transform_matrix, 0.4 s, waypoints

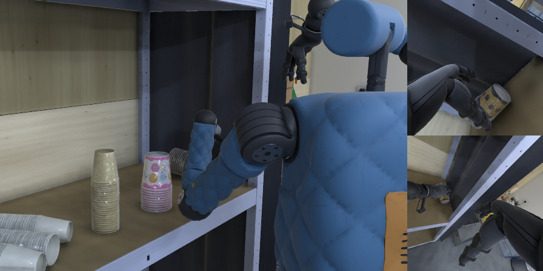R 469 24 388, 0 0 -100, 100 0 0, 96, tips 17 -13 122, 29 106 123, 6 107 125, -18 107 121. L 712 235 128, 57 15 -81, -72 56 -41, 96, tips 17 13 122, 29 -106 123, 6 -107 125, -18 -107 121. Camera -827 560 481, 96 -20 -19, -20 -98 3
right matrix: -0.001 1.000 0.001 0.469 1.000 0.001 0.000 0.024 0.000 0.001 -1.000 0.388; gripper: 0.096; thumb: 0.017 -0.013 0.122; index: 0.029 0.106 0.123; middle: 0.006 0.107 0.125; ring: -0.018 0.107 0.121
left matrix: -0.389 -0.725 0.569 0.712 -0.817 0.556 0.150 0.235 -0.425 -0.407 -0.808 0.128; gripper: 0.096; thumb: 0.017 0.013 0.122; index: 0.029 -0.106 0.123; middle: 0.006 -0.107 0.125; ring: -0.018 -0.107 0.121

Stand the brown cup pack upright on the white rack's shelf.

left matrix: -0.527 -0.719 0.453 0.782 -0.705 0.668 0.239 0.259 -0.474 -0.193 -0.859 0.123
